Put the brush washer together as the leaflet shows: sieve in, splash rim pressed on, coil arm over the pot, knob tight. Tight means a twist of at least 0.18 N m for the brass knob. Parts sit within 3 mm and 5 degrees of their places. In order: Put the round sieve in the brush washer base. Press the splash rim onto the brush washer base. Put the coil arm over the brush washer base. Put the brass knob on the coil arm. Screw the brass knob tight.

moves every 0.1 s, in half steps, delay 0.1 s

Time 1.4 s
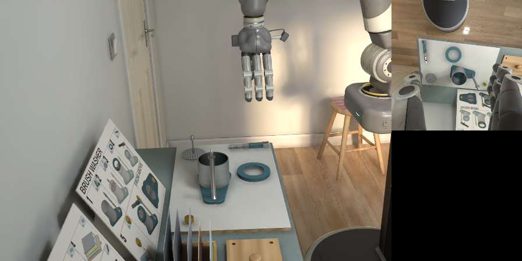C524 R537628609499600500503500400153t500408676i530590678m500590678r470590678e625538649

hold
Ri500503499r500503499
Ri500513494r500513494
Ri500520490r500520490
Ri500527483r500527483
Ri500521485r500521485
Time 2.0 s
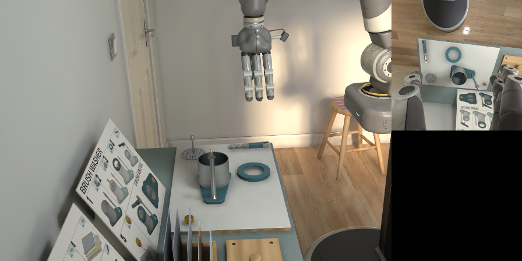C524 R537628609499600500503500400153t500408676i530606671m500590678r470606671e625538649

Ri500513490r500513490
Ri500507494r500507494
hold
Rt500501500m500499500
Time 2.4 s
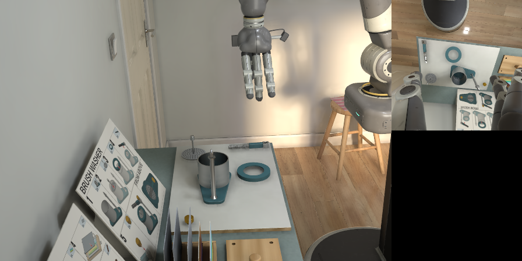C524 R537628609499600500503500400153t500407676i530624658m500590678r470624658e625538649

R489510509t500509500m500491500
R475524523t500512500i500502498m500488500r500502498
R459536538t500511499m500489499
R450544546t500509499m500490499
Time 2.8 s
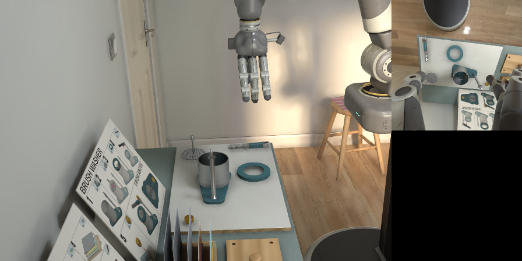C524 R533632613499600500503500400139t500417677i530622659m500579679r470622659e622539649

R448550550t500507500m500489500
R448550550t500507500m500488500
R447550549t500507500m500488500
R447550549t500507500m500488500
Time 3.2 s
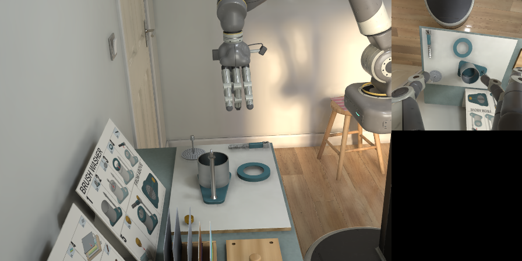C524 R521643624500600500503500400116t500426676i530622660m500565678r470622660e612542650

R447550549t500508500m500488500
R444548545t500508499m500488500
R446550544t500509499m500488500
R447552546t500509500m500488500
